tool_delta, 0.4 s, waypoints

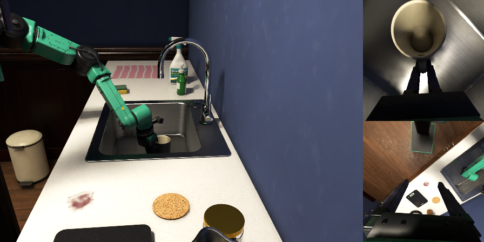R -459 108 715, 0 100 0, 63 0 78, 80. L -113 686 1050, 14 97 19, 80 0 -61, 14. Camera 1460, 1 44 90, 100 -2 0

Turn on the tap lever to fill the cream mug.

R500500500500500500500 L501500500500501500538
